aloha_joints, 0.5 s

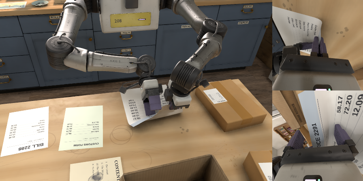R joints 78 19 -96 99 22 -79 1, 613 -9 914, 82 1 -57, -57 0 -82, 92. L joints 83 11 -83 56 92 -101 -44, 621 70 930, -26 0 -97, 97 1 -26, 2. Torso joints 280. Base. Camera 1201 -194 1503, -76 16 -63, 19 98 1
[1.446, 0.196, -1.443, 0.982, 1.600, -1.770, -0.767, 0.02, 1.368, 0.325, -1.671, 1.734, 0.382, -1.378, 0.024, 0.98, 0.280, 0.000, 0.000, 0.000]

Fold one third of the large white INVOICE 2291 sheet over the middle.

[1.424, 0.204, -1.404, 0.942, 1.621, -1.727, -0.793, 0.00, 1.369, 0.335, -1.674, 1.759, 0.368, -1.383, 0.030, 1.00, 0.280, 0.000, 0.000, 0.000]
